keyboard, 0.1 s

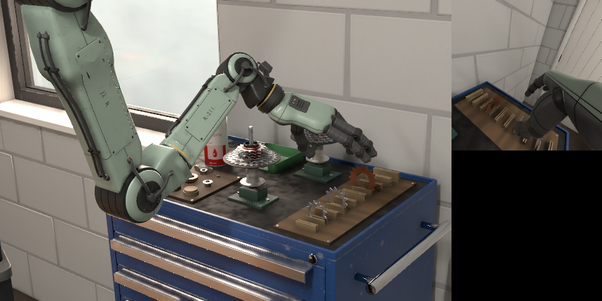R 190 518 1458, 30 91 30, 88 -14 -45, 95, tips 19 19 148, 27 106 150, 5 161 140, -19 155 133. Base. Camera 656, -2 33 94, 100 5 0

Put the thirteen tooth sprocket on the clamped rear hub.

> d2 f6 s2 i2 e3 x1
